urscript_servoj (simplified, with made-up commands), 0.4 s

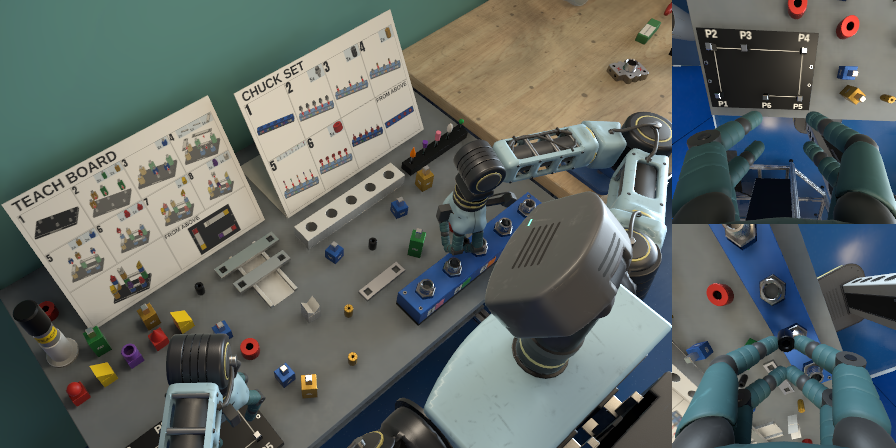R joints 80 69 -77 138 90 -94 -85, 332 -206 124, 1 1 -100, -90 44 0, 12, tips 18 -12 130, 19 17 130, -19 8 129, -19 -3 129. L joints 35 108 -21 138 -69 88 -49, 305 330 191, 0 0 -100, 4 -100 0, 44, tips 19 30 131, 19 -30 131, -19 -30 131, -19 30 131. Torso joints 725. Base. Camera -24 393 1119, 44 -37 -82, -64 -77 0
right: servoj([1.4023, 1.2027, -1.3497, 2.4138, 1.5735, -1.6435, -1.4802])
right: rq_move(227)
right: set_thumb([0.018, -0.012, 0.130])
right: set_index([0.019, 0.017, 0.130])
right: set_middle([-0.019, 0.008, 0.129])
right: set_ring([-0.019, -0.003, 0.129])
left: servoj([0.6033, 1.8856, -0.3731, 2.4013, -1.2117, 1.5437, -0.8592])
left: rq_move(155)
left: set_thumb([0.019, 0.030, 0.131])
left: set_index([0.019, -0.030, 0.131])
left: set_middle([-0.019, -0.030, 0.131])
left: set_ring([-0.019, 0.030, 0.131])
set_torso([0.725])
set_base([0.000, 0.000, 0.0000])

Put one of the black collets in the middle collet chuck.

right: servoj([1.3564, 1.4048, -1.3478, 2.4242, 1.5583, -1.5989, -1.5520])
right: rq_move(255)
right: set_thumb([0.018, -0.003, 0.126])
right: set_index([0.019, 0.001, 0.124])
right: set_middle([-0.019, -0.004, 0.124])
right: set_ring([-0.019, 0.008, 0.123])
left: servoj([0.5983, 1.8810, -0.3687, 2.3996, -1.2156, 1.5474, -0.8571])
left: rq_move(154)
set_base([0.000, 0.000, -0.0001])
